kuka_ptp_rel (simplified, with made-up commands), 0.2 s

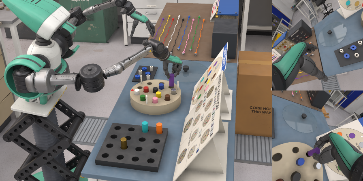R joints 99 1 -77 50 81 -64 2, 635 118 114, 0 0 -100, 68 74 0, 17, tips 15 31 124, 24 62 125, 6 64 125, -10 43 56, -22 42 51. L joints 100 100 -68 116 85 -78 25, 429 445 182, 0 0 -100, -99 -13 0, 96, tips 15 12 123, 21 -106 124, 4 -106 125, -13 -107 122, -28 -104 102. Torso joints 231. Base. Camera 849 -1540 1039, -20 83 -52, 98 20 -5

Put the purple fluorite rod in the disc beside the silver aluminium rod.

R: PTP_REL {A1 -0.37, A2 0.13, A3 -0.08, A4 0.17, A5 -0.20, A6 0.27, A7 0.00}
R: GRIP(2.4)
R: SET_thumb({thumb_x 0.0, thumb_y 2.3, thumb_z -0.2})
R: SET_middle({middle_x 0.0, middle_y -1.1, middle_z 0.6})
